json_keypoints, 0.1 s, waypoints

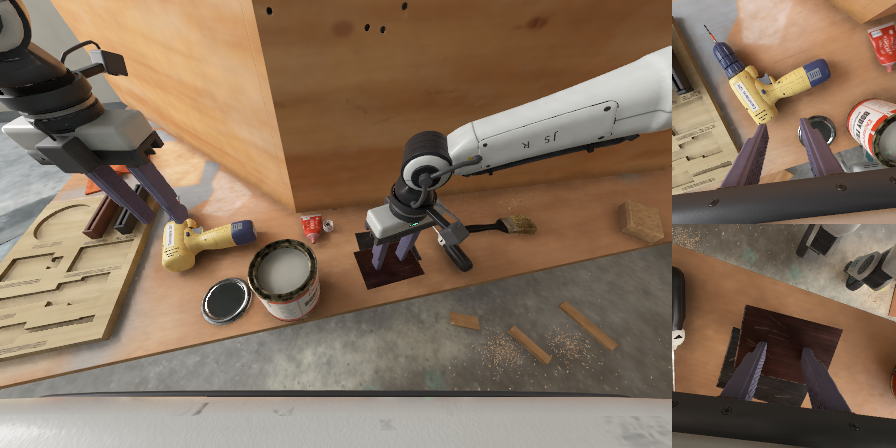R 397 -119 924, 0 0 -100, -37 93 0, 50. L 394 296 1077, 0 0 -100, 0 -100 0, 46. Base. Head 0 52. Camera 145 0 1365, 62 0 -78, 0 -100 0
{"right": {"points": [396.8, -119.3, 1044.3, 410.4, -151.4, 924.2, 384.3, -86.2, 924.4]}, "left": {"points": [394.5, 295.8, 1196.7, 394.3, 263.0, 1076.7, 394.3, 328.6, 1076.7]}, "base": [0.0, 0.0, 0.000], "head": [0.000, 0.901]}

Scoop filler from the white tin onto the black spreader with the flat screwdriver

{"right": {"points": [367.0, -138.8, 1044.3, 388.0, -167.1, 924.3, 346.6, -110.6, 924.3]}, "left": {"points": [394.7, 295.4, 1196.8, 394.7, 262.6, 1076.8, 394.6, 328.2, 1076.8]}, "base": [-0.1, 0.0, 0.000], "head": [0.003, 0.895]}
